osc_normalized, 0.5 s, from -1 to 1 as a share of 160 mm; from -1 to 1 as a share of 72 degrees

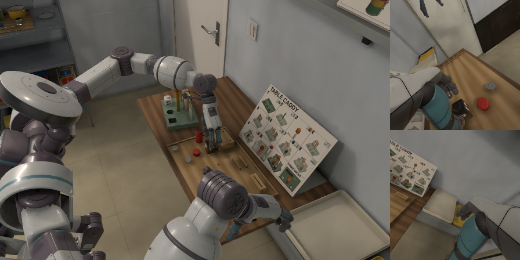R 675 -497 337, 0 0 -100, 100 0 0, 119, tips 21 -14 152, 30 130 154, 6 130 155. L 757 115 89, 0 0 -100, -10 100 0, 56, tips 21 -20 153, 34 -96 155, 9 -96 155. Camera 386 -908 1122, 21 71 -67, 96 -28 0

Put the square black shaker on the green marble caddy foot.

[0.000, 0.001, 0.000, 0.000, 0.000, 0.000, -1.00, 0.000, 0.000, 0.000, 0.000, 0.000, 0.000, 0.000, 0.000, 0.000, 0.004, -0.006, -0.158, 0.000, 0.000, 0.000, 0.05, 0.000, 0.000, 0.000, 0.000, 0.000, 0.000, 0.000, 0.000, 0.000]
